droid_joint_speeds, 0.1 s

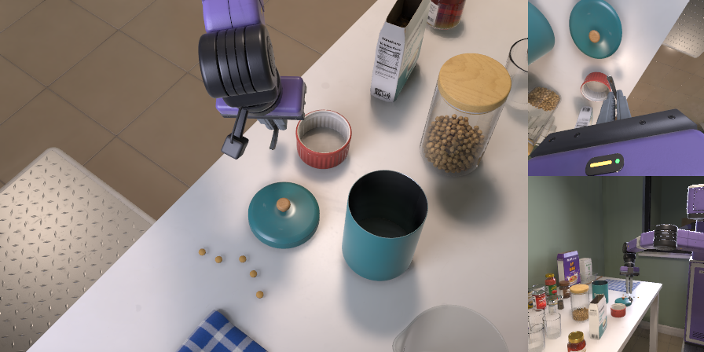R joints 51 102 107 89 88 96 11, 410 -531 117, 39 13 -91, -51 86 -9, 6. Torso joints 305. Camera -51 -920 891, 40 37 -84, 63 -78 -4

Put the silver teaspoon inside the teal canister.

[-0.03, 0.08, -0.31, -0.42, -0.21, -0.09, -0.04, 1.00, 0.000]
